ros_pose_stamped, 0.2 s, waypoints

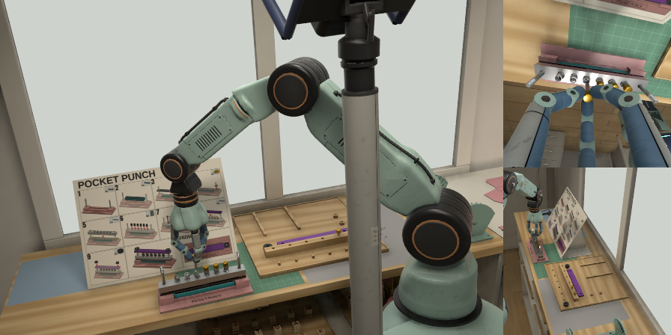R 432 357 121, 0 -1 -100, -54 -84 0, 9, tips 0 -12 147, 12 7 147, -11 6 147. Base. Camera -601 646 787, 84 -38 -38, -44 -90 -7
pose: {position: {x: 0.4325, y: 0.3568, z: 0.1207}, orientation: {x: 0.960, y: -0.279, z: 0.002, w: 0.002}}
gripper: {position: 0.0091}
thumb: {thumb_x: 0.0000, thumb_y: -0.0118, thumb_z: 0.1467}
index: {index_x: 0.0117, index_y: 0.0066, index_z: 0.1466}
middle: {middle_x: -0.0106, middle_y: 0.0065, middle_z: 0.1467}
base: {forward: 0.0000, left: 0.0000, turn_left: 0.000}

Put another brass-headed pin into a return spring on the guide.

pose: {position: {x: 0.4325, y: 0.3577, z: 0.1167}, orientation: {x: 0.960, y: -0.279, z: -0.002, w: 0.008}}
gripper: {position: 0.0000}
thumb: {thumb_x: 0.0000, thumb_y: -0.0046, thumb_z: 0.1436}
index: {index_x: 0.0032, index_y: 0.0021, index_z: 0.1418}
middle: {middle_x: -0.0015, middle_y: 0.0010, middle_z: 0.1419}
base: {forward: -0.0001, left: 0.0001, turn_left: 0.000}
